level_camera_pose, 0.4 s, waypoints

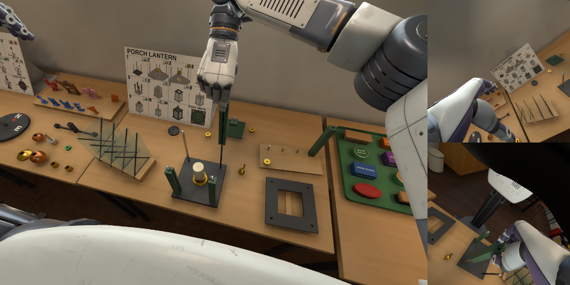R 24 321 342, 1 100 1, -22 1 -97, 8, tips 16 30 124, 17 61 125, 7 45 63, -10 43 56, -22 42 51. L -398 185 342, 0 100 0, -24 0 -97, 96, tips 15 12 123, 21 -106 124, 4 -106 125, -13 -107 122, -28 -104 102. Base. Head 14 55. Camera 1454, 0 82 57, 100 0 0
R506580335501600501478501403008t500500500i500500500m500500500r500500500l500500500 L400546336500600500476500403096t500500500i500500500m500500500r500500500l500500500 B500500500 E500500

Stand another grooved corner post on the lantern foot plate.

R506611336501600501477501403000t503516495i502484495
